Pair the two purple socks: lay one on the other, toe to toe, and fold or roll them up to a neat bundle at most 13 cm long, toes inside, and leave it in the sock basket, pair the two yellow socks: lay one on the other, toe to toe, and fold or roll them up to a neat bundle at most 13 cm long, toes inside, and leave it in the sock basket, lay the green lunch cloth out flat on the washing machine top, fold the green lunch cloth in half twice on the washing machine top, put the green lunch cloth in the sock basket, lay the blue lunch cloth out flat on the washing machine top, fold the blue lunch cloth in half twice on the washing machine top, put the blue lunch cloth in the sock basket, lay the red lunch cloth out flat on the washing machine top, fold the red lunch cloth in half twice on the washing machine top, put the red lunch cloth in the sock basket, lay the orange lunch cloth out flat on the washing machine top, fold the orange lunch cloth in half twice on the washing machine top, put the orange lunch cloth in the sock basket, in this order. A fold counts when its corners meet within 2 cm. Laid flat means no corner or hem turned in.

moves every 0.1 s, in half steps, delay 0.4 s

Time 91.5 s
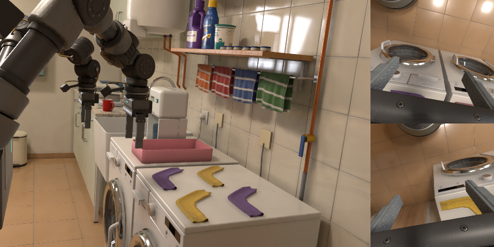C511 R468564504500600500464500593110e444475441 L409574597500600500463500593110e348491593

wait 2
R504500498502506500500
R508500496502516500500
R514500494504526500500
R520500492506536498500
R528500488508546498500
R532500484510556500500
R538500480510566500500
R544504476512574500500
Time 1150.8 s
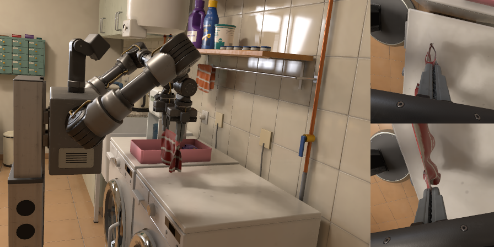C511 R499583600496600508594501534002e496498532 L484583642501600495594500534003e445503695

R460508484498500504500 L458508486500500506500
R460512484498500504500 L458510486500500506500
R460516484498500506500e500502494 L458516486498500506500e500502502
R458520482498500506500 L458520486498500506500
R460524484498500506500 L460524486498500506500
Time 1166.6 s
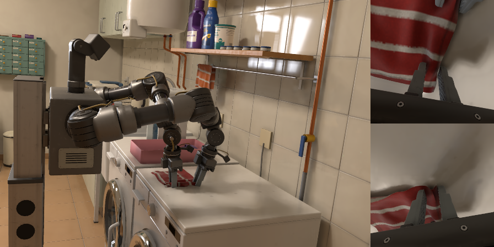C511 R523630611473596499534509407017e516540558 L499631603508599513535509407018e472534645

hold
R498500502502500500496 L498502504502500500495
R498500506502500502491 L498502506504500502491
R498500506502500502492 L498502508
R498500506500500500497 L498502506502500500496
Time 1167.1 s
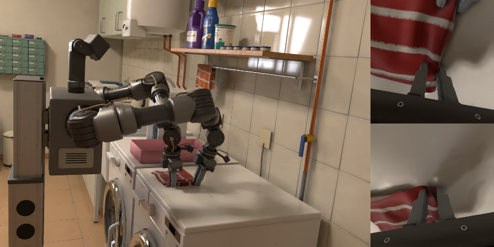C511 R523630611472596501534511407017e516540557 L499631603508599514535510407018e472534644

R498502506 L498502508500500500500
R498500506500500500500 L498504506
R498502506 L498504506
R498504506 L498504506
hold
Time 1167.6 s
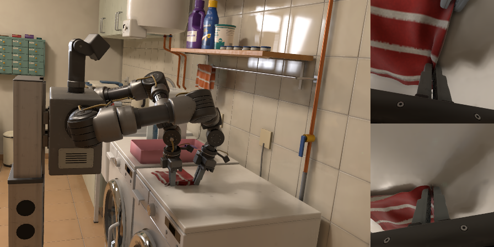C511 R522630613472596502534512407005e516541557 L498630605507598516535512407005e472534644

hold
hold
hold
hold
R500498502498500498500 L498500502498500500500
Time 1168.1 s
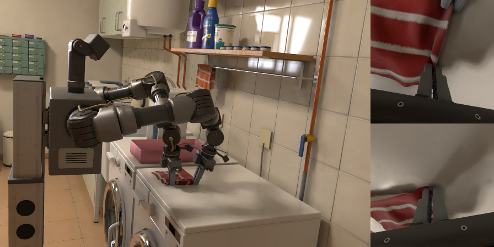C511 R522630614472596502534512407005e516541558 L498630606507599516535512407005e472534645

R500494502496500498500 L498494502496500498500
R498488504492500496500 L498486502492500496500
R498482504490500494500 L498480502490500494495
R498478504490500494500 L498476502490500494500
R500478502490500494490 L500476502490500494500
R500482502492500496500 L500482502492500496500
R500486502494500496500 L500488502494500498500
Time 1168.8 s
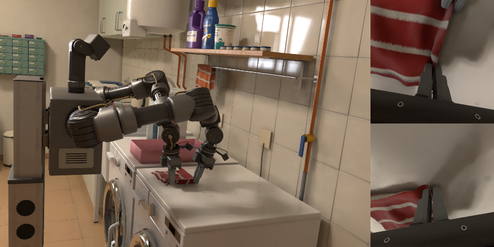C511 R521628614474597498534507406004e514538561 L497628606510599511535507406004e472532650

hold
hold
hold
hold
hold
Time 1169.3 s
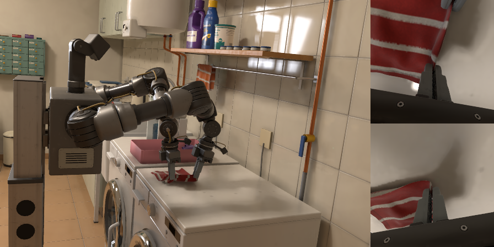C511 R521624615478597492534500406004e512535566 L497624607513599505535500406003e471530656

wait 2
R498496504 L498496504
R496492508 L496490508500500498500
R494484514500500498500 L494484514500500496500e492480514
R492480520500500496500 L492480520
R492480524502500494500 L490480524502500496500
